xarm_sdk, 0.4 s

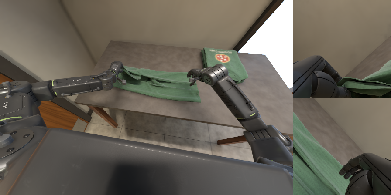R 557 -193 112, 9 2 -100, 98 17 9, 50, tips 13 8 105, 17 70 106, 4 71 105, -10 71 102, -24 73 92. L 574 243 123, 57 0 -82, -82 0 -57, 0, tips 11 -31 106, 14 -43 106, 4 -43 106, -11 -39 102, -23 -40 92. Base. Camera 120 11 585, 50 8 -86, 16 -99 0
right.set_servo_cartesian([557.1, -193.1, 111.7, 174.8, -0.1, 100.0])
right.set_gripper_position(531)
right.move_thumb(12.5, 7.6, 104.8)
right.move_index(17.3, 70.3, 105.6)
right.move_middle(3.8, 70.7, 105.3)
right.move_ring(-10.2, 70.8, 102.3)
right.move_little(-23.6, 72.7, 91.7)
left.set_servo_cartesian([573.7, 242.7, 122.8, -145.0, 0.0, -90.2])
left.set_gripper_position(0)
left.move_thumb(11.2, -31.4, 106.0)
left.move_index(14.3, -43.4, 105.5)
left.move_middle(3.8, -42.6, 106.1)
left.move_ring(-10.8, -38.5, 101.7)
left.move_little(-22.7, -39.6, 92.0)
base.move(0.0, 0.0, 0.0)

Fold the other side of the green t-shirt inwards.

right.set_servo_cartesian([557.1, -193.1, 111.7, 174.8, 0.0, 100.0])
right.set_gripper_position(535)
right.move_thumb(12.6, 7.6, 104.8)
right.move_index(17.1, 70.9, 105.0)
right.move_little(-23.5, 72.9, 91.7)
left.set_servo_cartesian([553.1, 245.8, 91.4, -145.1, 0.1, -90.2])
left.move_thumb(14.9, -56.2, 96.2)
left.move_index(16.1, -29.7, 100.6)
left.move_middle(4.1, -36.5, 103.1)
left.move_ring(-10.0, -39.3, 101.6)
base.move(-0.1, -0.1, 0.0)
